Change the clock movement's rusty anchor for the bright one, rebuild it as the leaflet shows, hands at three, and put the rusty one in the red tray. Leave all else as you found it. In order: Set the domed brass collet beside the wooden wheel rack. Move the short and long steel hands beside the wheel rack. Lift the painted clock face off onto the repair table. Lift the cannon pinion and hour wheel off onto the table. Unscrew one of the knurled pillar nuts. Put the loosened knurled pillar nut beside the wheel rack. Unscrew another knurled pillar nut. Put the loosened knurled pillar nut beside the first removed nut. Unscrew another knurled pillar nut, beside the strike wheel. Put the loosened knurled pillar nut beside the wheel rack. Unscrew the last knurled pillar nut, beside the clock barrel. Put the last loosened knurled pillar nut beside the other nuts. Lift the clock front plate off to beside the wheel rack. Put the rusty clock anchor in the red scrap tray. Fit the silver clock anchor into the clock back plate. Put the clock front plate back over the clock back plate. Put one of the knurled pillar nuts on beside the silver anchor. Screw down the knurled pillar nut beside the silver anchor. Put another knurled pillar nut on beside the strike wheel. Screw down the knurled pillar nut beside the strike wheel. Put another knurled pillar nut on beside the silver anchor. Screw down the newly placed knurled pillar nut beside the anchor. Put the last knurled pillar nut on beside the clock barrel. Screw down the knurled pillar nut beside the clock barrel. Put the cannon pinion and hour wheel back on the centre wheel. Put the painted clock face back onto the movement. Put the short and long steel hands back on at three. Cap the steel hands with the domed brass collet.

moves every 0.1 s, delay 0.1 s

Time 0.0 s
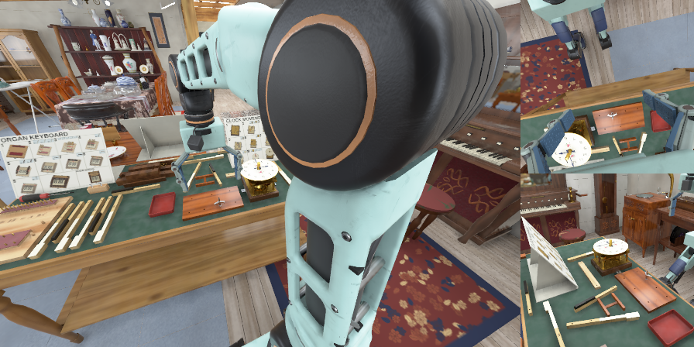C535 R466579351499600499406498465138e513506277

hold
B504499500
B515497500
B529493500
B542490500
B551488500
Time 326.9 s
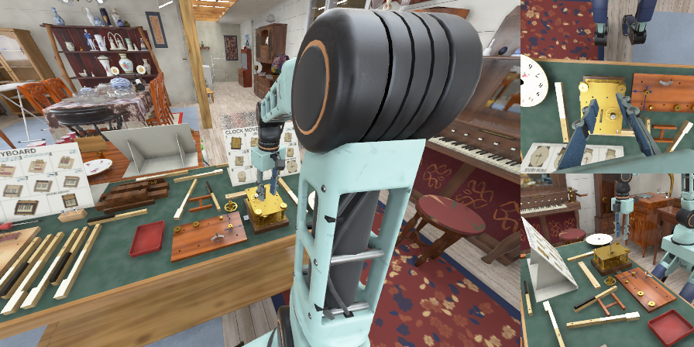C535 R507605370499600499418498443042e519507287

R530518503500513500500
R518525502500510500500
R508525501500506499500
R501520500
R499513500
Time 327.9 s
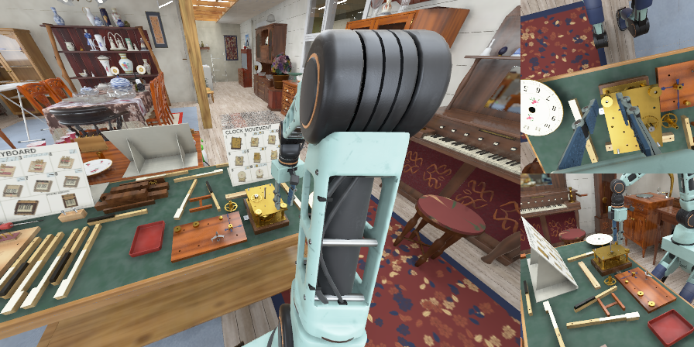C535 R523619371499600499406499465042e521509293

R500505502
R499505502
R499503501
hold
R500500500
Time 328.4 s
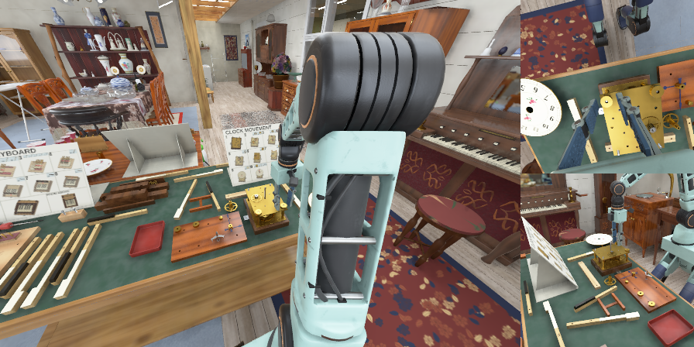C535 R523621372499600500406499465042e521509294

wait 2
R500500500500500501460
R500500500500500501460
R500500500500500500460
R500500500500500500469
hold
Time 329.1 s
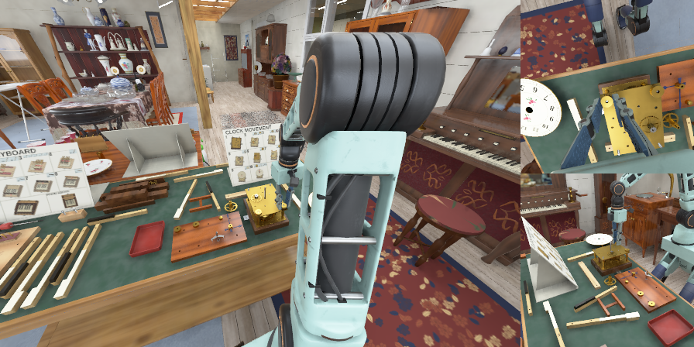C535 R523621372498600500406498465025e521509294

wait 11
R500500500
hold
hold
hold
R500500500500497500500
R500500500500490500500
R500500500500486500500
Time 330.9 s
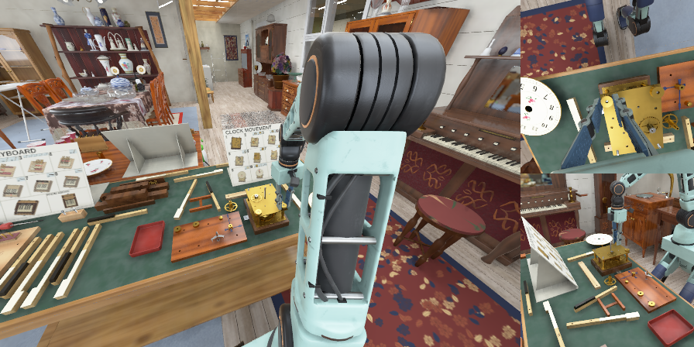C535 R523621372498600500408498461025e521509294

R500500500500485500500
R500500500500484500500
R500500500500484500500
R500500500500485500500
R501500500500485500500
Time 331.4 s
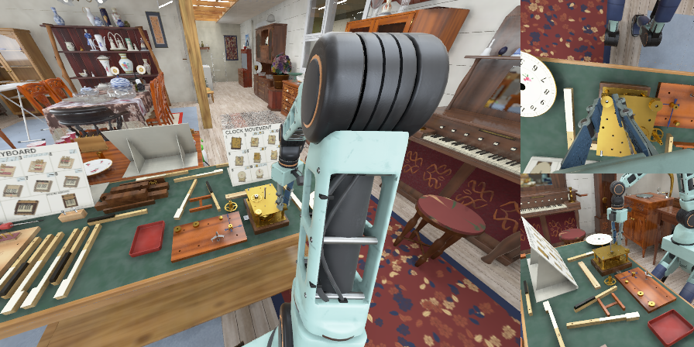C535 R523621372498600499423498436025e522509294

R501500501500485500500
R501500501500485500500
R500500500501485500500
R500500500501485500500
R500500500500485499500
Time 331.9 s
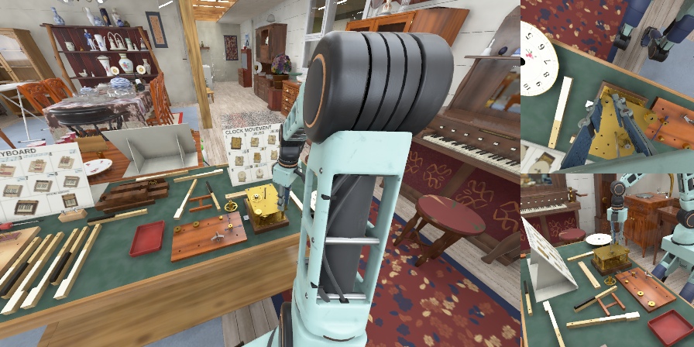C535 R523621372498600499445498417025e522509294

R501500501500485499500
R501500501500485500500
R501500500501485500500
R500499500501485500500
R500499500500485500500
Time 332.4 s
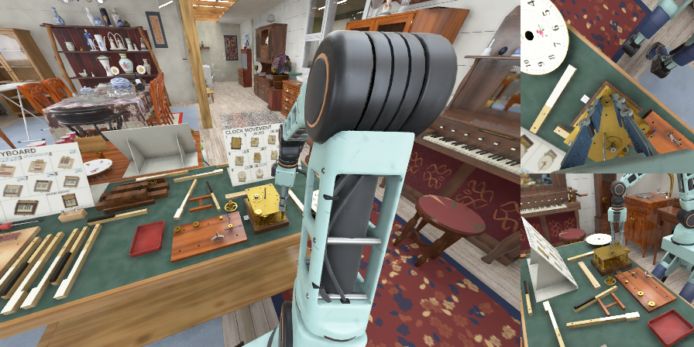C535 R522621372499600499471499404025e523509294

R500499500500489500500
R500499500500495500500
hold
hold
R500499500500493499500
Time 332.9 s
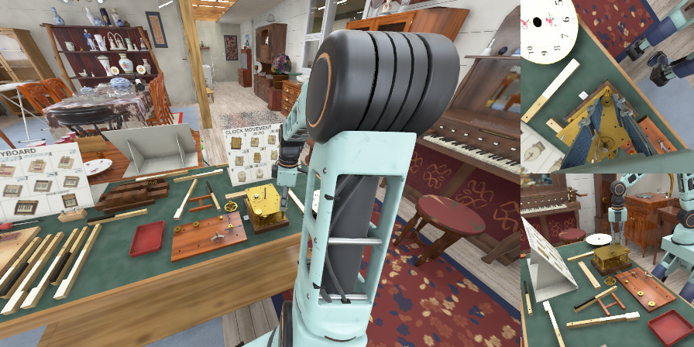C535 R522621372499600499484498401025e523509294

R500499500500481499500
R500499500500472500500
R501499500501470500500
R501499500501470500500
R500499499500470500500
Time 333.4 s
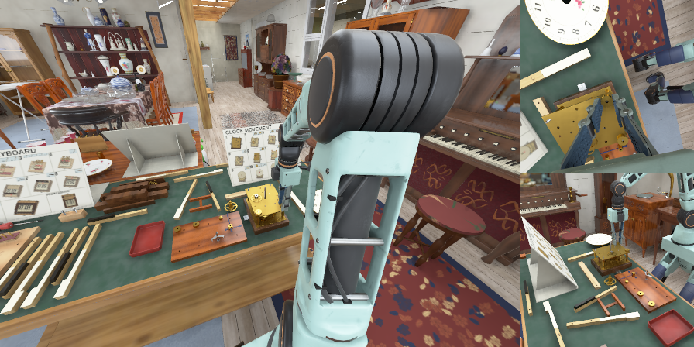C535 R522621371500600499520499402025e524509294

R500499499500470500500
R500499499500470500500
R501499500500469500500
R501499500500470500500
R501499500501470500500
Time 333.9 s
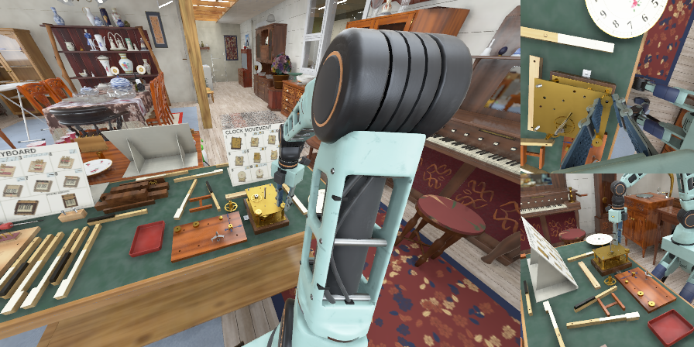C535 R522621371501600499575499434025e525509293

R501499500501470500500
R500499500500476500500
R500499500500489500500
hold
hold
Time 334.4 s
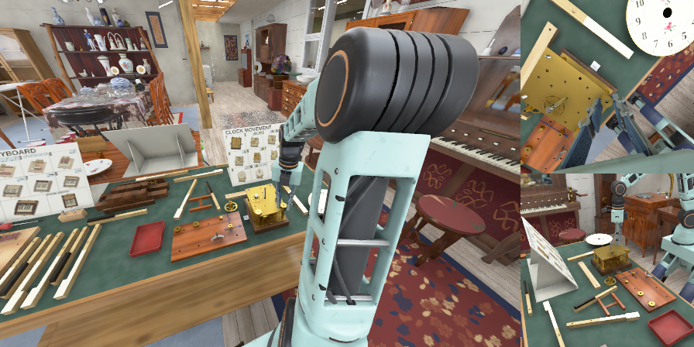C535 R522621370501600500594499467025e526509293

R500500500
R500499500
hold
R500500500
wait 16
R500500500500500500514
hold
hold
hold
hold
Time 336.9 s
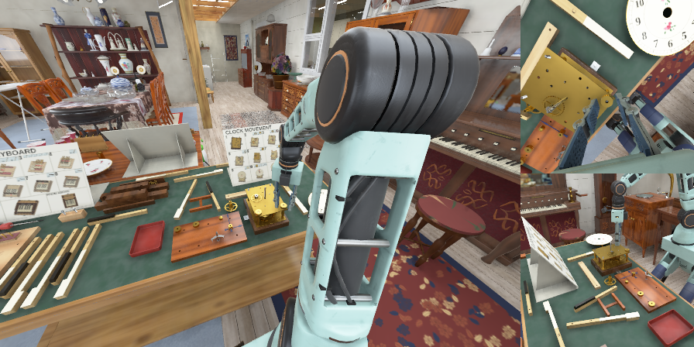C535 R522621370501600500594499466039e526509293

hold
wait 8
R500500500500504500500
R500500501500515500500
R500500501500526500500
R500500501500530500500
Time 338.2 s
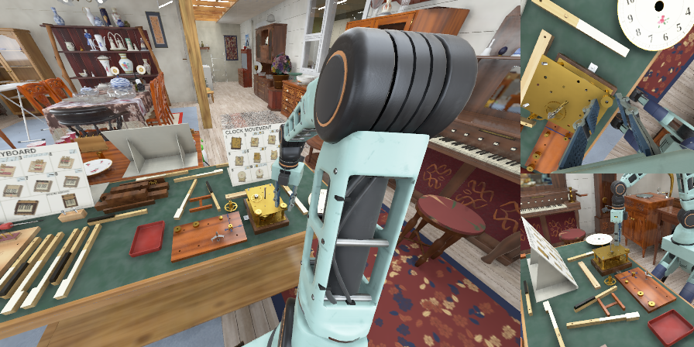C535 R522621371501600500588499452039e526509293

R501500501500530500500
R500500500500530500500
R500500500500530500500
R500500500500530500500
R501500501500530500500
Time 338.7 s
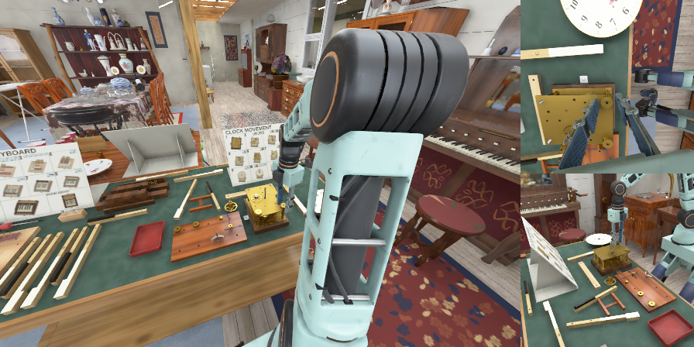C535 R522621371501600499552499415039e524509293

R500500501500530500500
R500500500500530500500
R500500500500531501500
R500500500500530501500
R500500500500530500500
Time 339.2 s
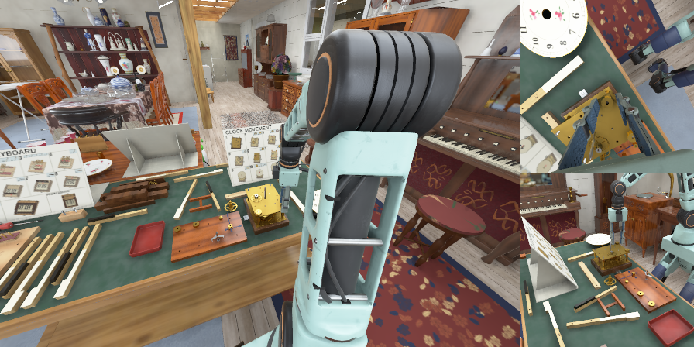C535 R523621372499600499496499400039e523509293

R500500500500530500500
R500500500500530500500
R500500500500530500500
R500500500500530500500
R500500500500530500500
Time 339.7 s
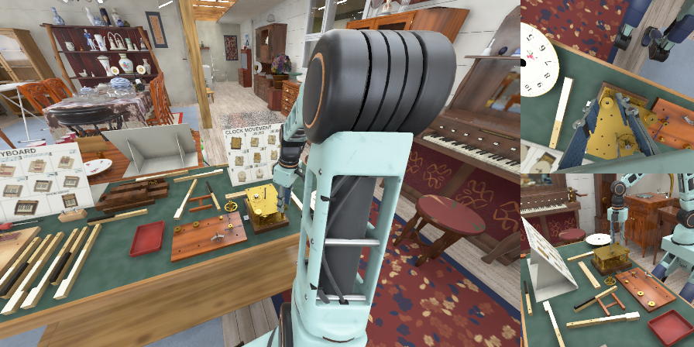C535 R523621372499600500437499422039e522509293

R500500500500530500500
R500500500500530500500
R499500500500530500500
R499500500500530501500
R500500500500530501500
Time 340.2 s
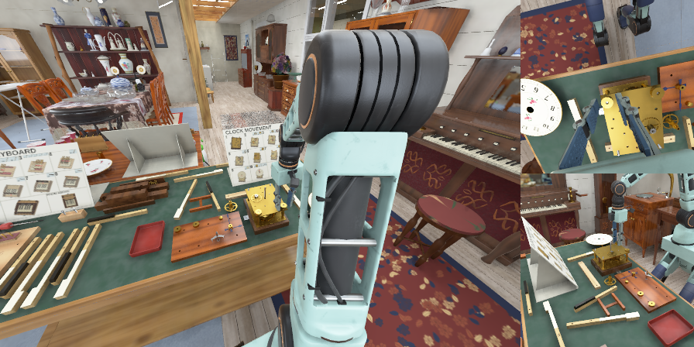C535 R523621371499600500405499469039e521509293

R500500500500531500500
R500500500500530500500
R500500500500530500500
R501500500500526500500
R500500500500514500500
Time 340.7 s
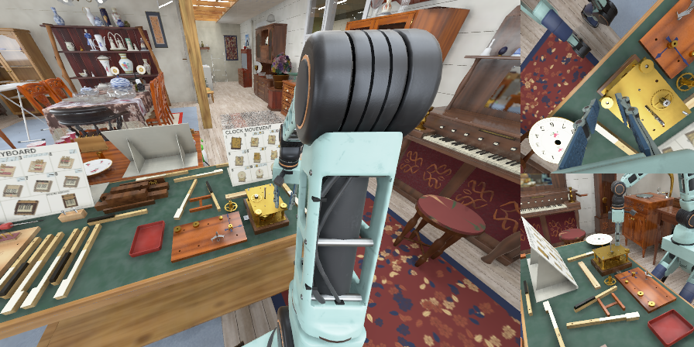C535 R524621371499600501403498526039e520509293

hold
hold
R500500500500500500500
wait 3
R501500500500500500461
hold
hold
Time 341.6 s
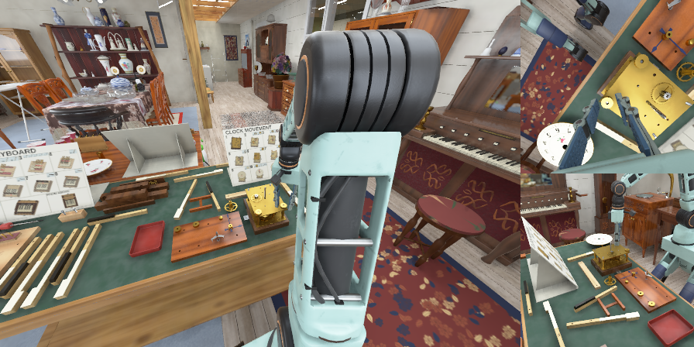C535 R524621371499600501406498534035e520509293

hold
hold
hold
R500500500
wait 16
R500500500500495500500
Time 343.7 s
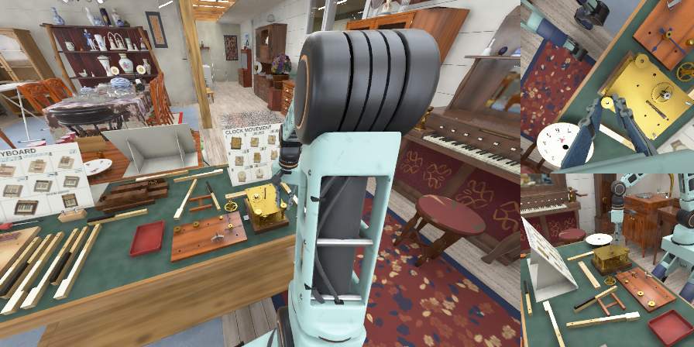C535 R524621371499600501406498534025e520509293

R500500500500480500500
R500500500500467500500
R500500500500462500500
R500500500500461500500
R500500500500460500500
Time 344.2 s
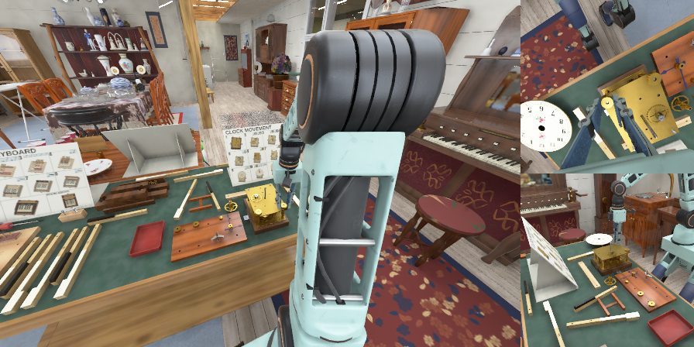C535 R524621371498600501400498492025e520509293

R500500500500461499500
R500500500500461499500
R500500500500462500500
R500500500500461500500
R500500500500461499500
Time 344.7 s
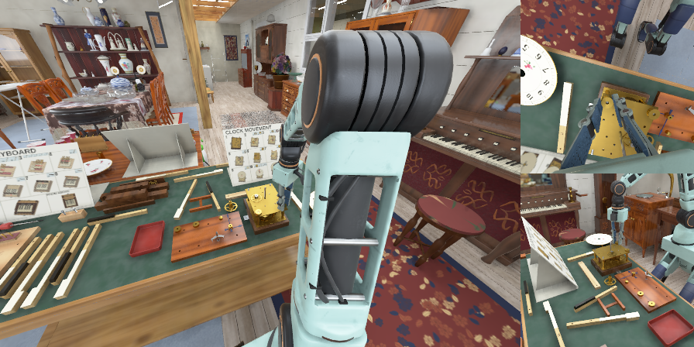C535 R523621372498600499439498421025e522509293

R500500500500461499500
R500500500500461500500
R500500500500462500500
R500500500501461500500
R500500500501461500500
